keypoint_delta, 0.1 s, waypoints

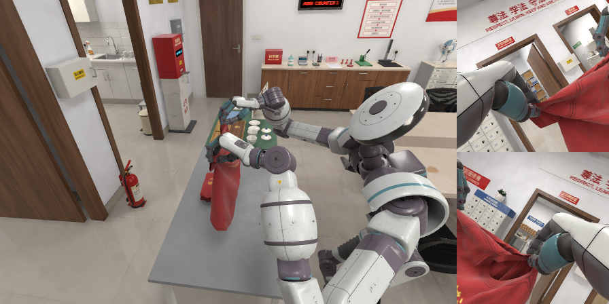R -25 471 953, -68 71 -18, -69 -71 -17, 0, tips 21 54 151, 31 71 155, 5 69 154. L -61 473 684, -63 70 35, 61 72 -34, 0, tips 22 -46 154, 31 -64 155, 6 -59 154. Base. Camera 1075, -1 55 83, 100 2 0

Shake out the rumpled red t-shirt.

R392501491497498502497497503t505527487i498478490m501492496 L388509481503502503503502503t503461482i497526488m500508495 B500500500
